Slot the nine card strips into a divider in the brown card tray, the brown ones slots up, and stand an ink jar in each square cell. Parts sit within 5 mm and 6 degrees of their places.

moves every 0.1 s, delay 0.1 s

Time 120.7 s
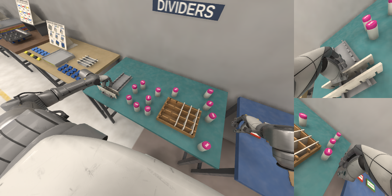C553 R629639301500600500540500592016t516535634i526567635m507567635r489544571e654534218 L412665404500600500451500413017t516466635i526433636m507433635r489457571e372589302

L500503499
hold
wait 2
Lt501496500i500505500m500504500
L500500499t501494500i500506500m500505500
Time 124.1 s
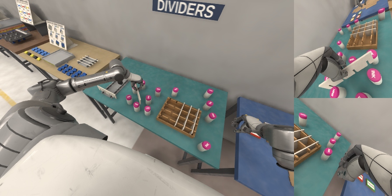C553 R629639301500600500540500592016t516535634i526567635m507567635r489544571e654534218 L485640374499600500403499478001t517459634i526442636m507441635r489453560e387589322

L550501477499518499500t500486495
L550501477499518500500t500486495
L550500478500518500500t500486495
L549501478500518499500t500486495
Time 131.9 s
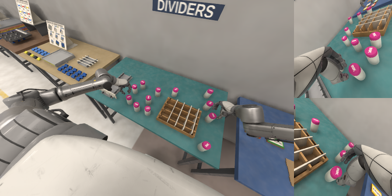C554 R621651332500600500517500599055t513515634i526586635m507586635r489544571e650544247 L458653378503600500412503452020t516468634i526431636m507431635r489457571e373587305

L446504518500483502500e490495485
L446504518500483502500
L446505518500483501500
L446505518501483501500
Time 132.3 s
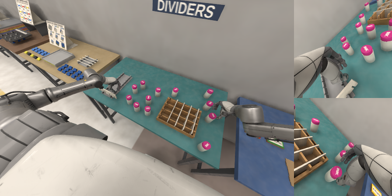C554 R621652332500600500517500599055t513515634i526586635m507586635r489544571e650544247 L435655386502600499427501431020t516468634i526431636m507431635r489457571e368584298

L448505517500483501500
L455504515500485502500
L467503511500489502500
L479502507501493501500
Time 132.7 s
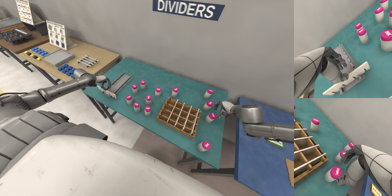C554 R621652332500600500517500599055t513515634i526586635m507586635r489544571e650544248 L413657394501600499445500416020t516468634i526431636m507431635r489457571e366582295

L490500503
L497499500
L500498499500500501500
hold
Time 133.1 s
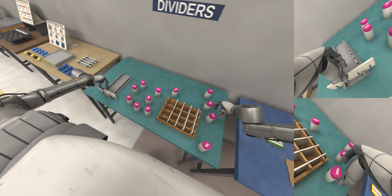C554 R621652332500600500517500599055t513515634i526586635m507586635r489544571e650544247 L407658396501600500450500413020t516468634i526431636m507431635r489457571e366583294

hold
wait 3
R502500498 L502499498
L503498498
hold
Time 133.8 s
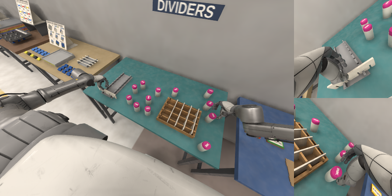C554 R621652332500600500517500599055t513515634i526586635m507586635r489544571e650544247 L408657396500600500451500413020t516468634i526431636m507431635r489457571e366583295

R501499498
hold
hold
L500507499
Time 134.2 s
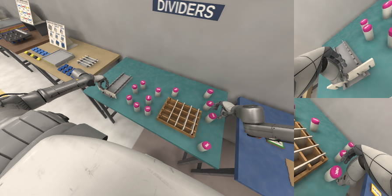C554 R621652332500600500517500599055t513515634i526586635m507586635r489544571e650544247 L408657396500600500451500413020t516468634i526431636m507431635r489457571e366583295

L499514499
L500518499
L500517498
L500513498
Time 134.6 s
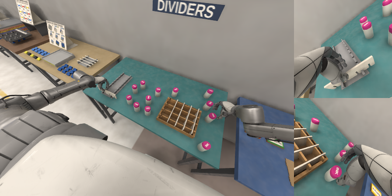C554 R621652332500600500517500599055t513515634i526586635m507586635r489544571e650544247 L408661396500600500451500413020t516468634i526431636m507431635r489457571e367586295

L500507498
L500502499
hold
L501499499
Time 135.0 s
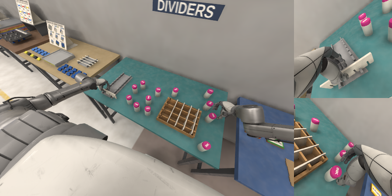C554 R621652332500600500517500599055t513515634i526586635m507586635r489544571e650544247 L408667396500600500450500413020t516468634i526431636m507431635r489457571e368588295

hold
Lt500498500i500503500m500502500
L500499499t501495500i499507500m500505500
L500500498t501495500m500505500
Lt501495500i500507500m500505500
